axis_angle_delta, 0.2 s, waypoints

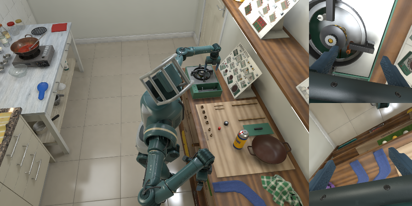R 271 -366 297, 0 0 -100, 0 100 0, 110. L 358 675 145, -2 -2 -100, 97 24 -3, 87. Base. Camera 139 -852 1390, -12 65 -75, 99 16 -1

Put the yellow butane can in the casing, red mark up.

right position: 0.0 0.0 0.0
left position: 0.7 -3.8 2.3; rotation: 0.02 -0.12 -0.99 8.1; gripper: 9.0
base: 0.0 0.0 0.0
